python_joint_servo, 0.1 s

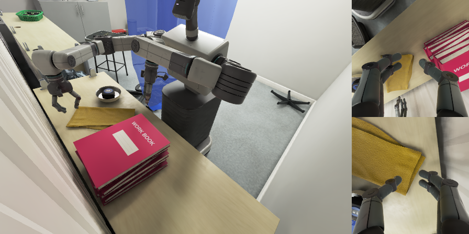R joints 100 34 -75 80 86 -96 59, 740 -205 86, -2 9 -100, 97 -23 -4, 36, tips 0 -27 145, 12 26 147, -12 26 147. L joints 129 30 -94 117 -84 91 138, 453 44 171, 22 6 -97, 59 79 18, 36, tips 0 27 146, 12 -26 147, -12 -26 147. Torso joints 116. Camera 832 559 633, -57 -48 -67, -71 70 11
right.servo_j([1.746, 0.586, -1.315, 1.401, 1.501, -1.669, 1.030])
right.gripper.move(0.036)
right.move_thumb(0.000, -0.027, 0.145)
right.move_index(0.012, 0.026, 0.147)
right.move_middle(-0.012, 0.026, 0.147)
left.servo_j([2.252, 0.529, -1.635, 2.038, -1.458, 1.587, 2.416])
left.gripper.move(0.036)
left.move_thumb(0.000, 0.027, 0.146)
left.move_index(0.012, -0.026, 0.147)
left.move_middle(-0.012, -0.026, 0.147)
torso.move(0.116)

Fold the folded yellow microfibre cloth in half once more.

right.servo_j([1.745, 0.586, -1.308, 1.383, 1.510, -1.686, 1.181])
left.servo_j([2.266, 0.573, -1.626, 2.082, -1.443, 1.588, 2.427])
left.move_index(0.012, -0.026, 0.146)
torso.move(0.118)
